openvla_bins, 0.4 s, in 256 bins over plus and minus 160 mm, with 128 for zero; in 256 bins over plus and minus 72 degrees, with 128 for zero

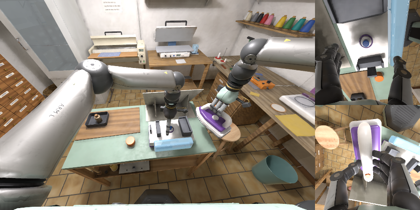R 334 28 572, 0 70 71, -86 37 -36, 22, tips 0 -21 145, 23 18 146, 0 18 146, -23 18 146. L 69 108 658, 0 70 71, -16 70 -69, 126, tips 0 75 145, 23 -74 146, 0 -73 147, -23 -74 146. Base. Camera 706, 0 -70 -71

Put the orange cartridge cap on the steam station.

128 128 128 128 128 128 14 128 128 128 128 128 128 128 128 128 128 128 128 100 133 123 128 128 128 224 128 118 128 128 138 128 128 137 128 128 139 128 128 128 128
